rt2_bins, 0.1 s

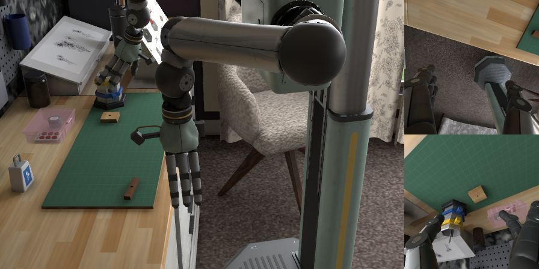R 482 -373 165, 29 -21 -94, 61 79 1, 105, tips 0 -63 145, 23 103 129, 0 60 147, -23 102 129. L 379 341 215, 0 0 -100, 0 -100 0, 126, tips 0 76 145, 23 -74 147, 0 -74 147, -23 -74 147. Base. Camera 470 1270 841, -13 -86 -49, -99 17 -3

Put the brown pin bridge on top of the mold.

0 128 142 126 128 129 131 41 128 128 128 128 128 128 128 128 128 128 128 128 128 128 128 128 128 128 0 128 128 128 128 128 128 128 128 128 128 128 128 128 128 128
